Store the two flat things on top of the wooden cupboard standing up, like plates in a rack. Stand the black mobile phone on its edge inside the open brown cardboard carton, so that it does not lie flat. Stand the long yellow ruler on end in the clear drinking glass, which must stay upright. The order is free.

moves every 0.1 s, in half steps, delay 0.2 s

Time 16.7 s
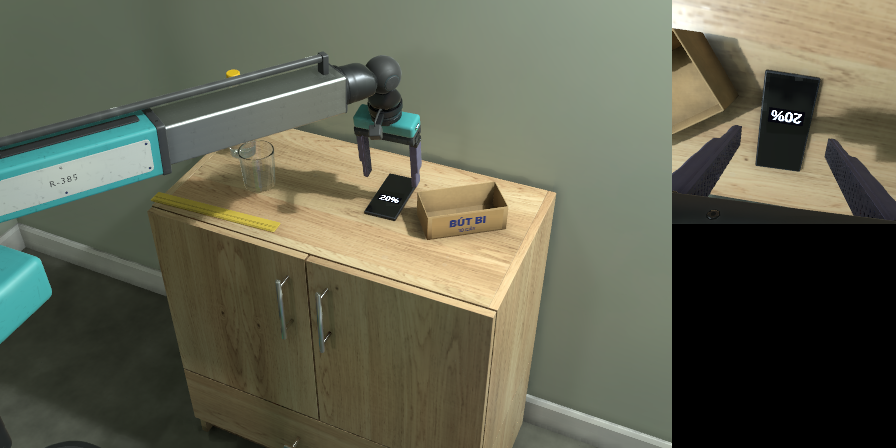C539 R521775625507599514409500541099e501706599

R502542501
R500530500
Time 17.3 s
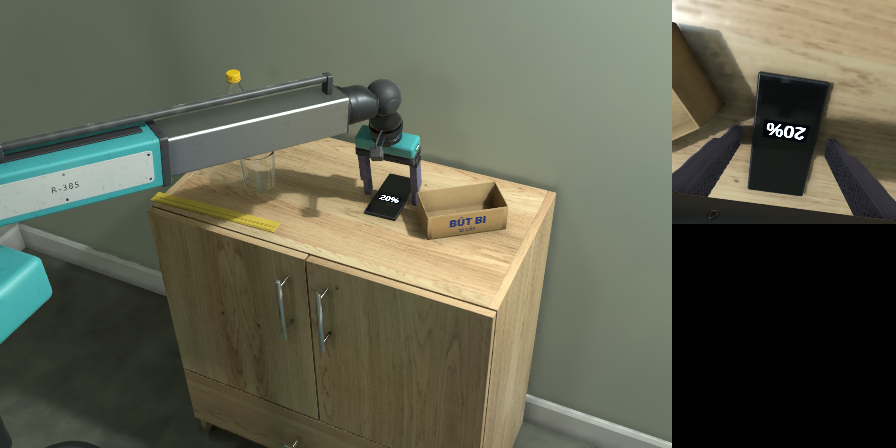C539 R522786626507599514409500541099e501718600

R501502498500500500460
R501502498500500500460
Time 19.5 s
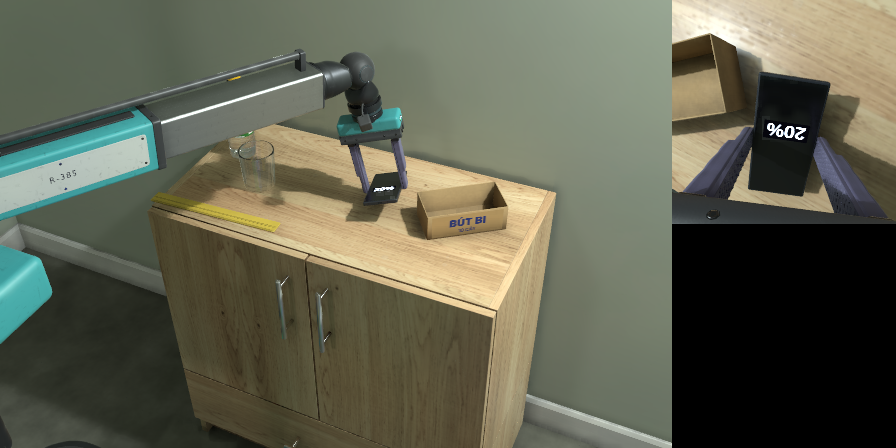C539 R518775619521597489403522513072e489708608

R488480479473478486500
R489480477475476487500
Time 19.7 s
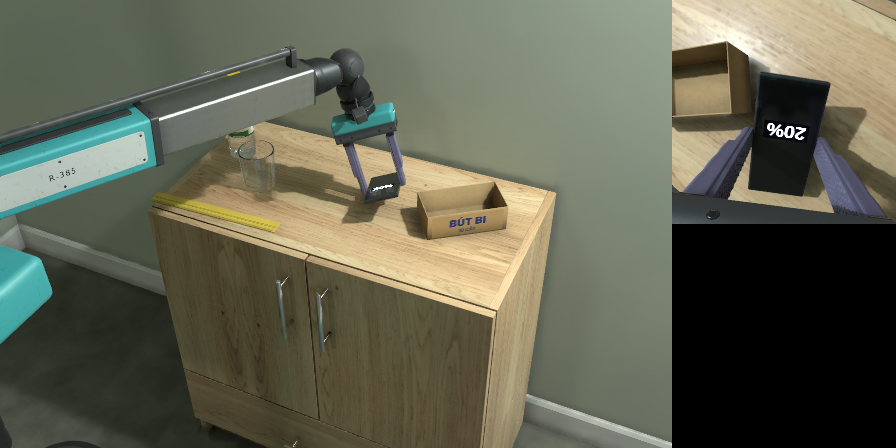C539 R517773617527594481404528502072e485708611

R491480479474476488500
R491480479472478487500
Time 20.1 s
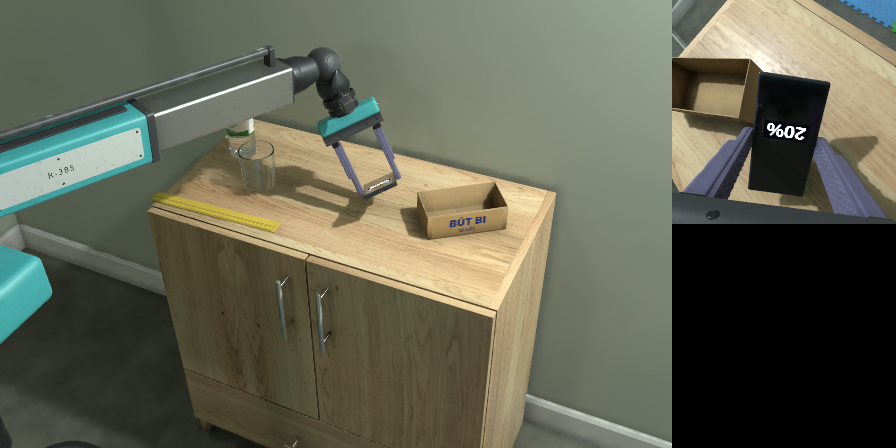C539 R514768613540587470409535480072e474708614

R492486477473476486500
R492488477473478486500
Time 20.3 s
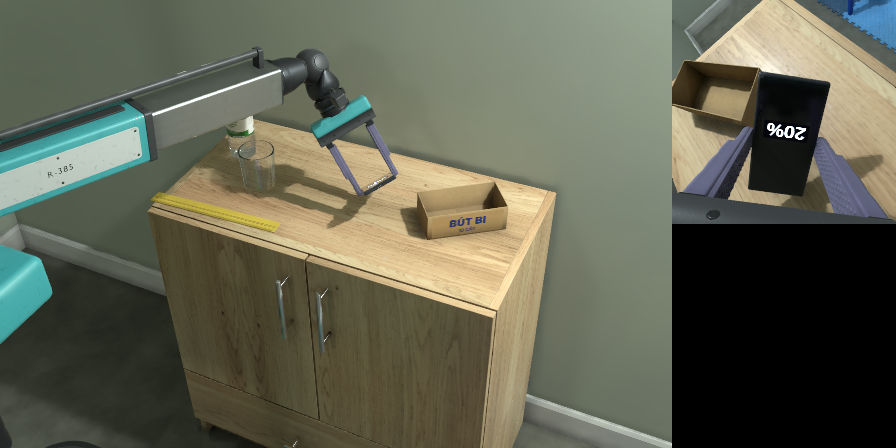C539 R513766610549579464414538466072e466710615

R492492474473478486500
R492496474475478487500
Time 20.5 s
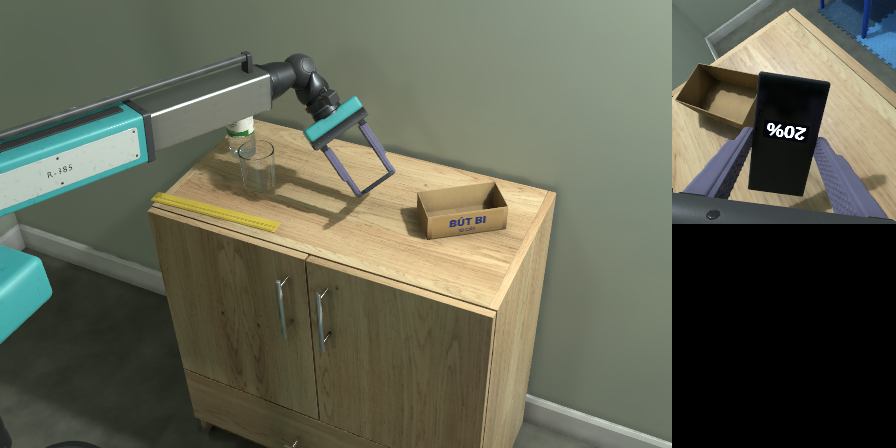C539 R512765609555575462418538457072e463711615

R492500474475476487500
R494502474472476487500
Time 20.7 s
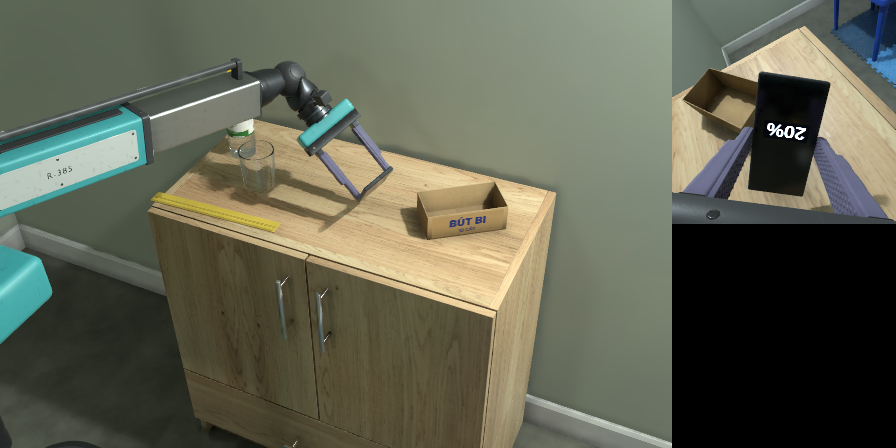C539 R511764605563566460426537445072e455716613

R494502474472478487500
R493500475473478486500
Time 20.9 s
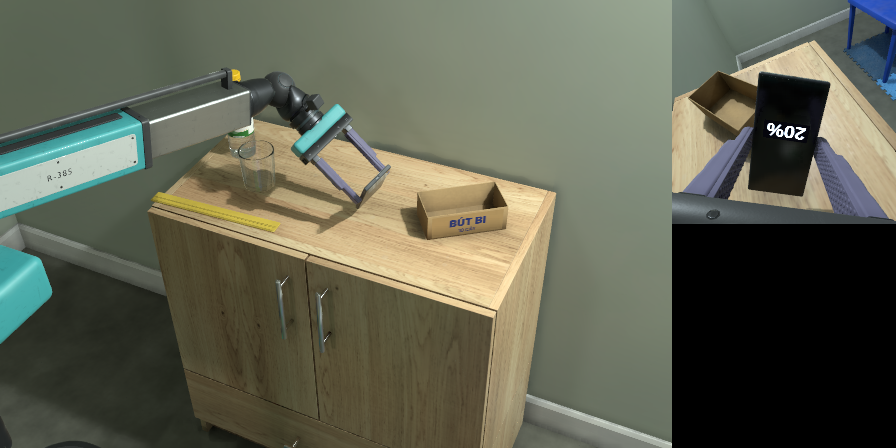C539 R510764603570559459433535435072e449720611

R493500475473478486500
R493500475473478486500
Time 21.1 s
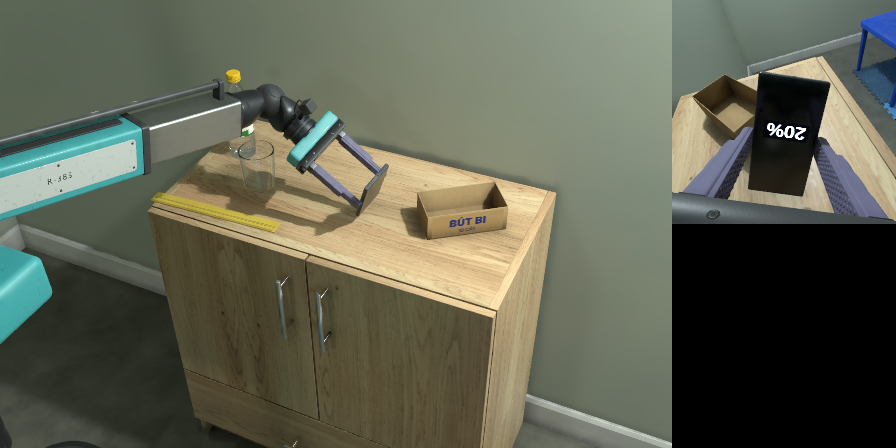C539 R510764601574553459438532428072e447723610

R493502475475478487500
R494502478475476487500
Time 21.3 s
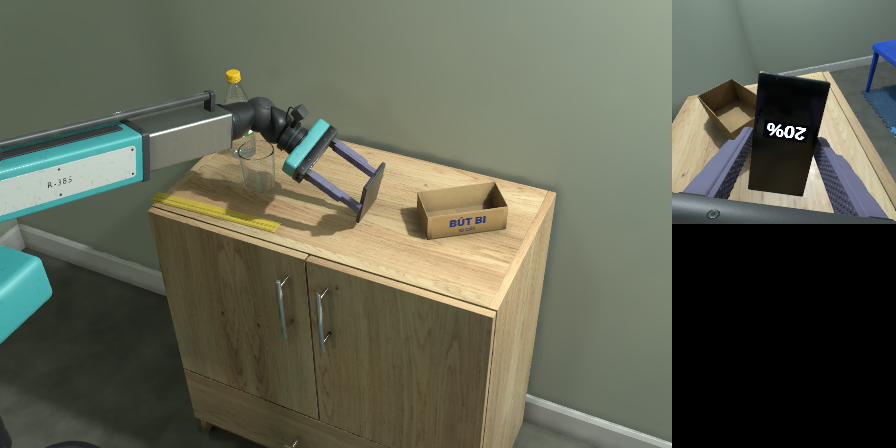C539 R509764598582543462448526419072e440729604

R494502478473476486500
R492502477473478486500
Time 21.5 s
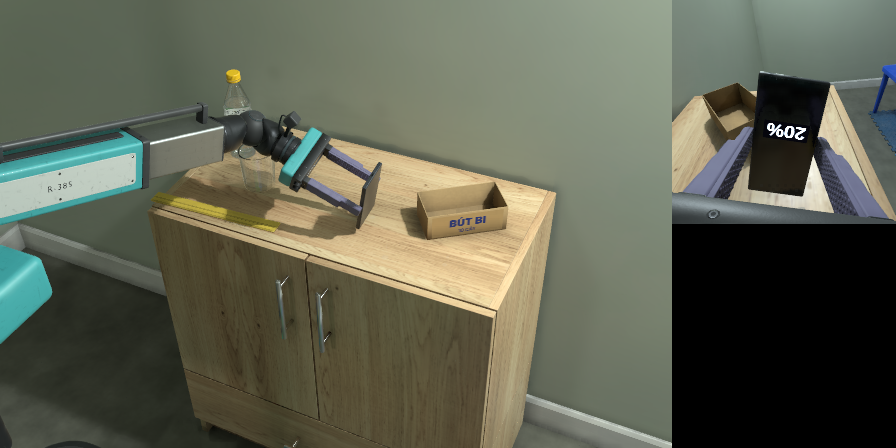C539 R508764596586538464454522414072e438732602

R492502477473478486500
R491504479475478487500
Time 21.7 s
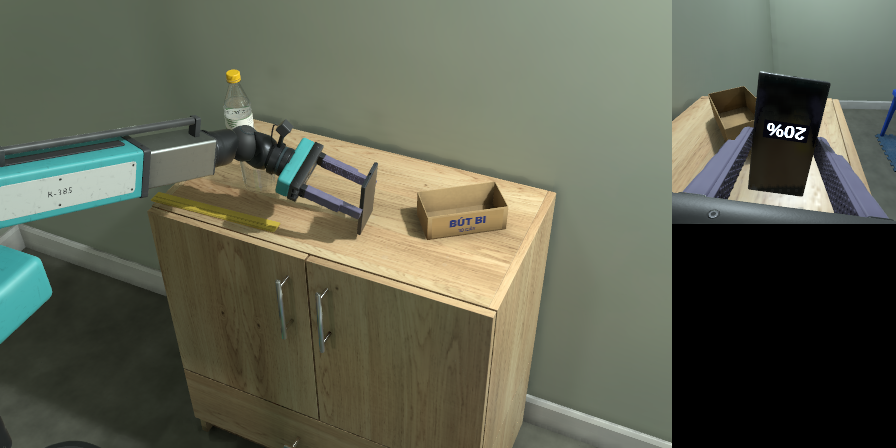C539 R508764594590529469463516408072e434736597

R493512483480482490500
R495520486486488492500
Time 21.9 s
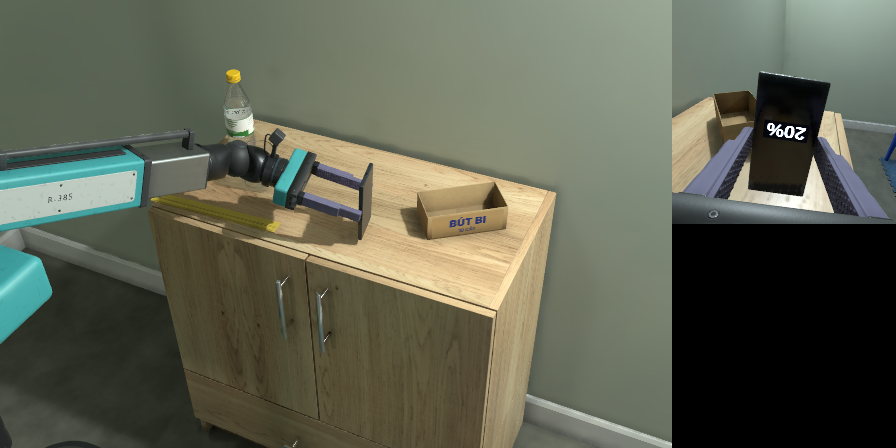C539 R507764592594522474472508404072e430741592

R499522492492494497500
R500520497
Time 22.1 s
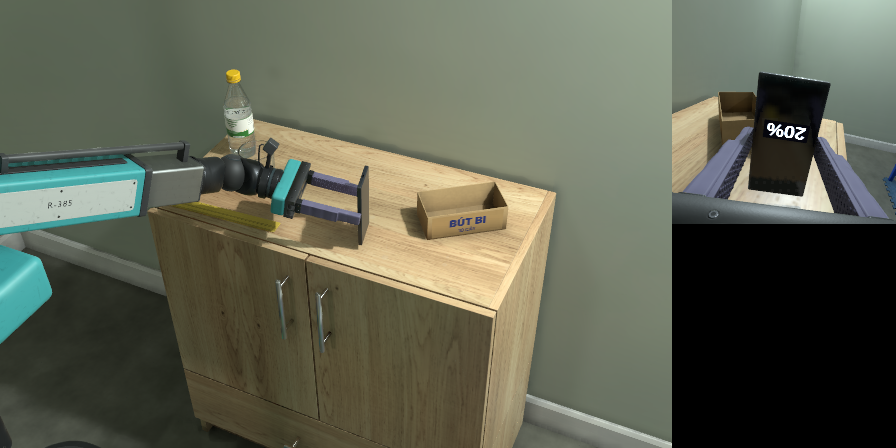C539 R506765590596517478478502403072e427744587

R501512498500500500500
hold
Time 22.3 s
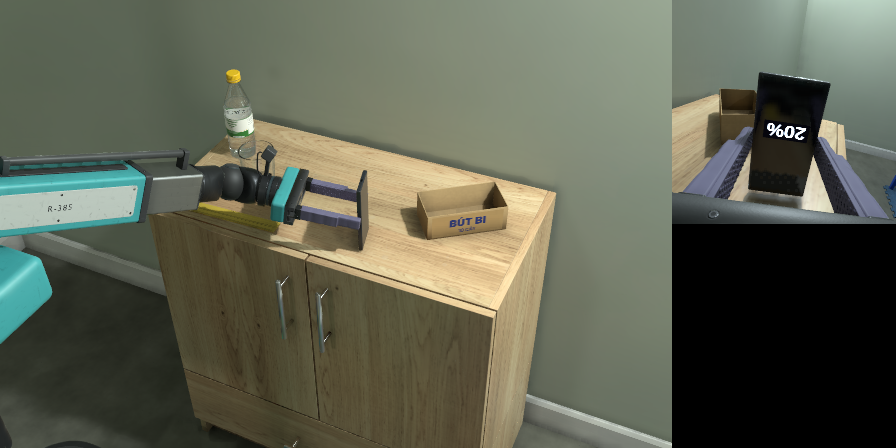C539 R505768590597516480479500402072e426748586

R501502498
hold
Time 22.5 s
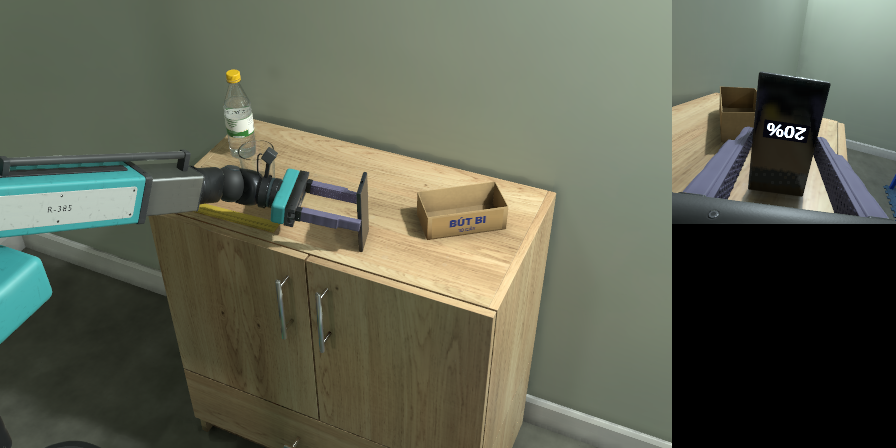C539 R505768590597516480479500402072e426749586

hold
hold
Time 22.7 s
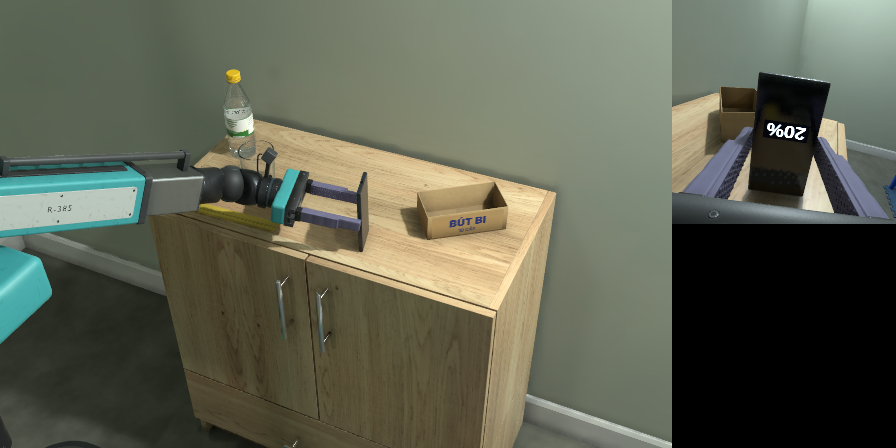C539 R505768590597516480479500402072e426749586

R501502498500500503521
hold
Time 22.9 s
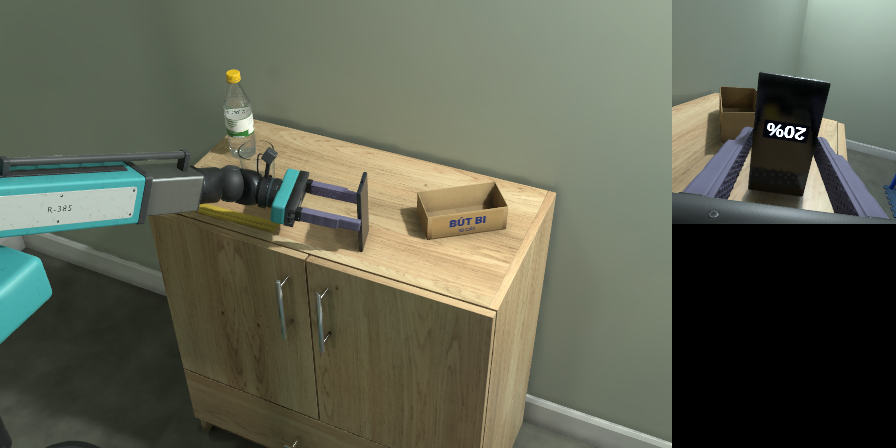C539 R505768590597516480479500402072e426749586

hold
R501502498
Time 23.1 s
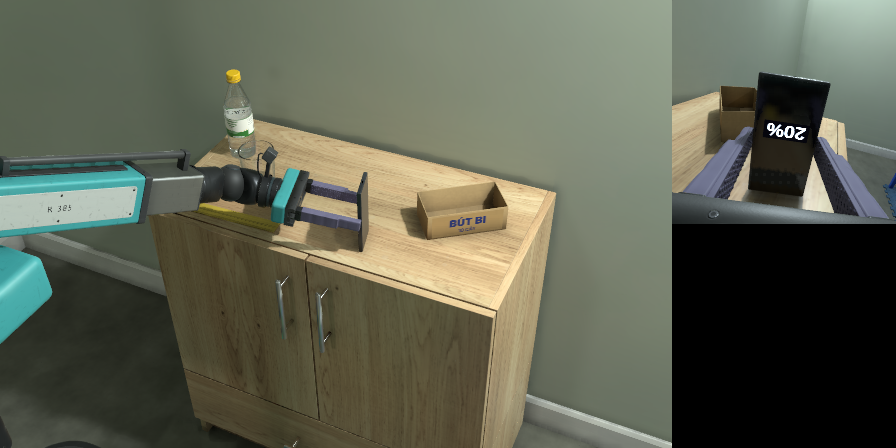C539 R506768590596517480479500402072e426749586

hold
hold
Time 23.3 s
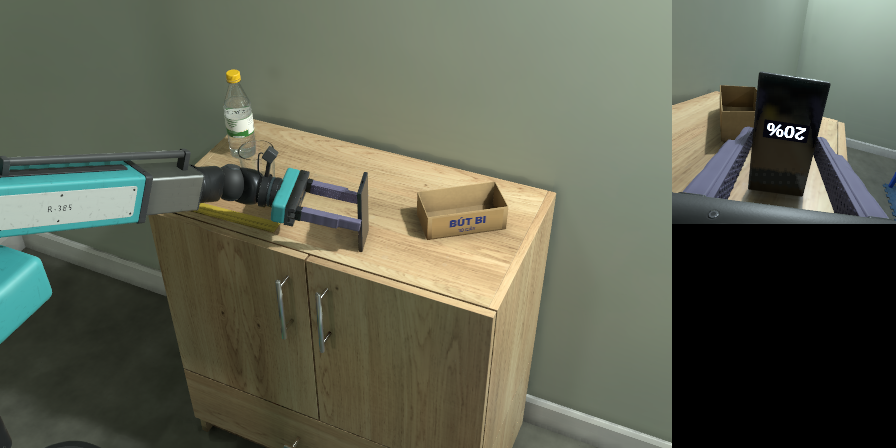C539 R506768590596517480479500402074e426748586

hold
R501502498502508504500
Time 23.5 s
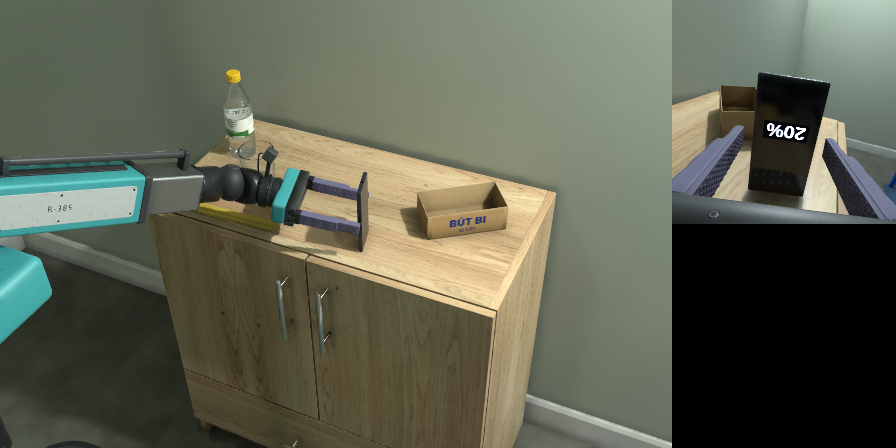C539 R506768590596517480479500402093e426748586

R500500500503518510500
R497500500505526514500
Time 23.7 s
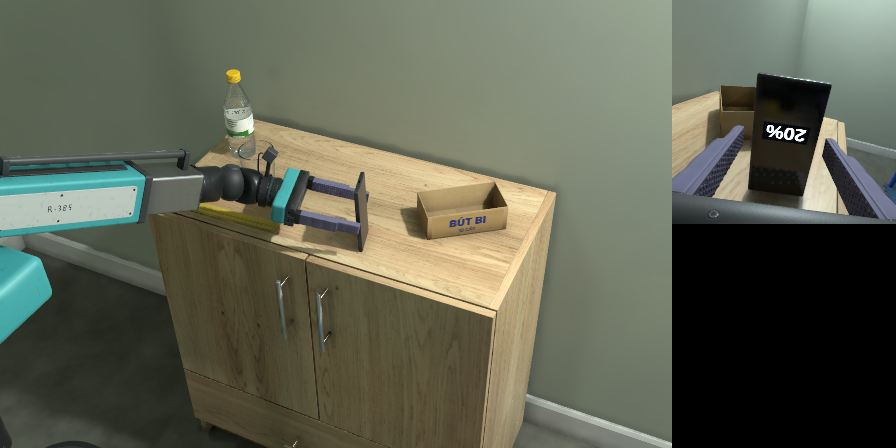C539 R506768590596517479479500402093e426748586

R496502499507530517500
R494502501507532517500
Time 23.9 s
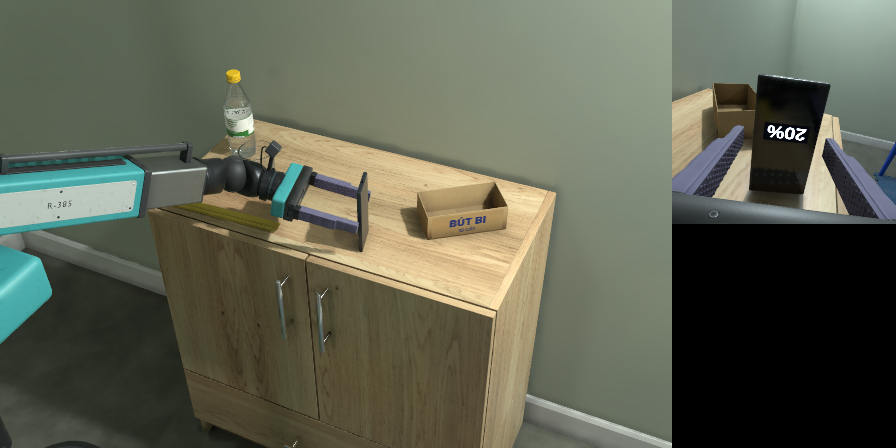C539 R505768590594521472471500404093e428746589

R496500502507532517500
R496500502510532517500
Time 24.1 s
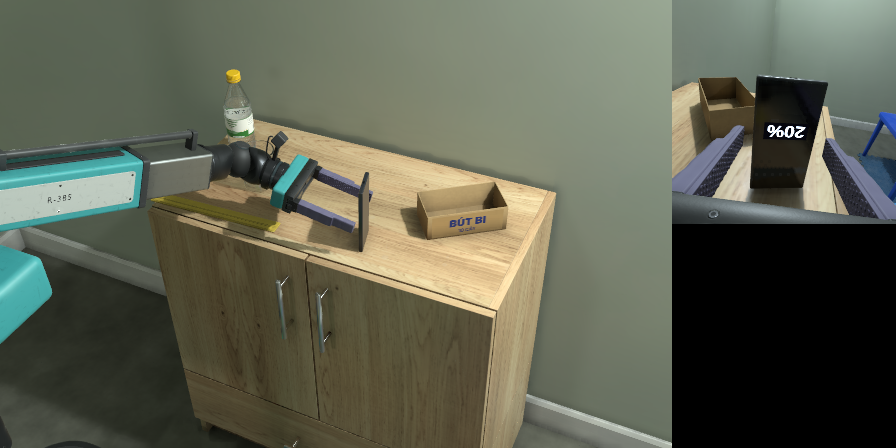C539 R505768590588528462461501408093e430743595

R498500503510532517500
R496500505511532515500
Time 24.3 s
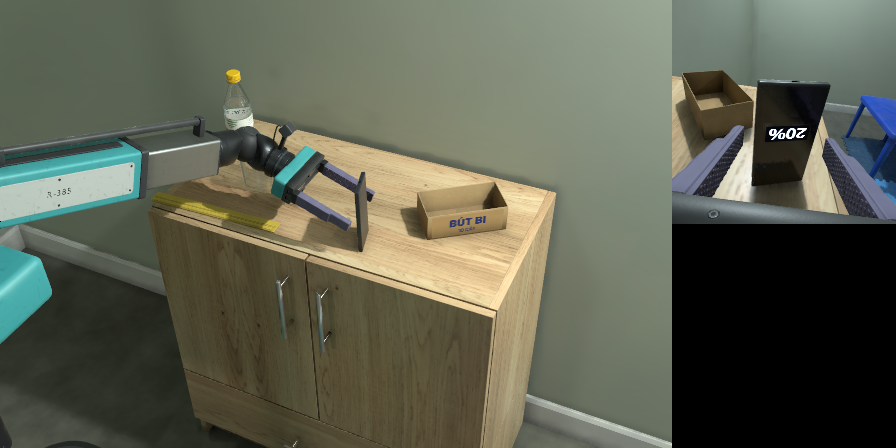C539 R504768591582534453450501413093e434739602

R496500505512532514496
R498500503514532515500
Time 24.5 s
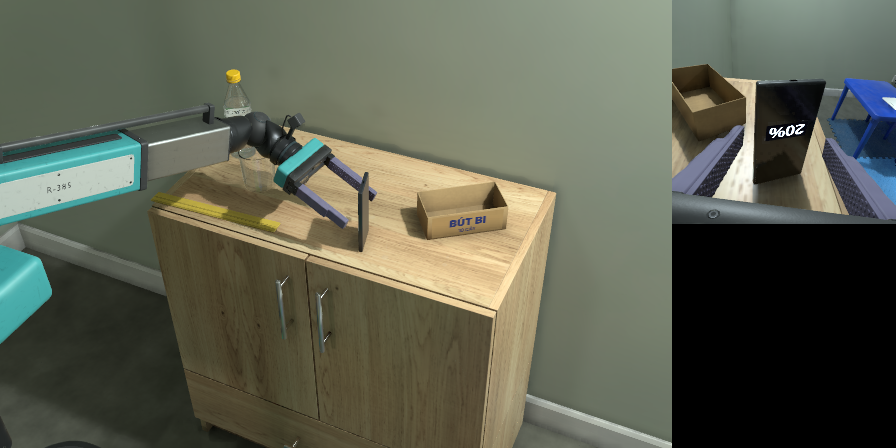C539 R504768591573541445440501420093e439735608

R499500504514532515491
R501500506513532512500
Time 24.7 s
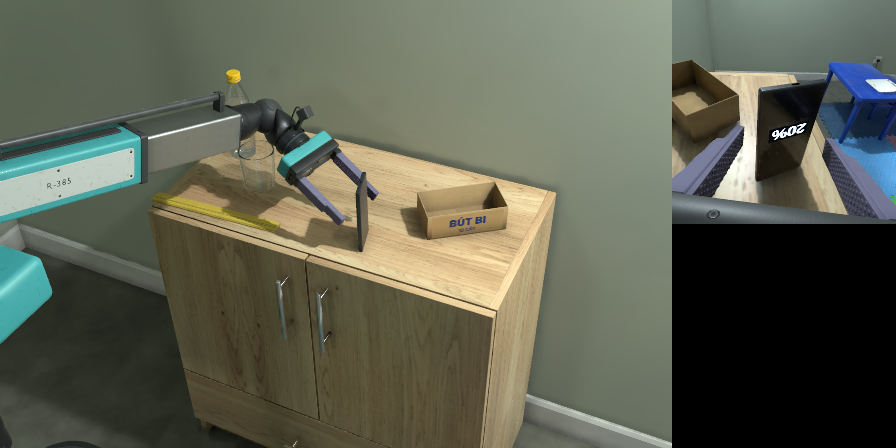C539 R503767592562549438429501430093e448730615

R501500506515532511495
R501500506516532512500
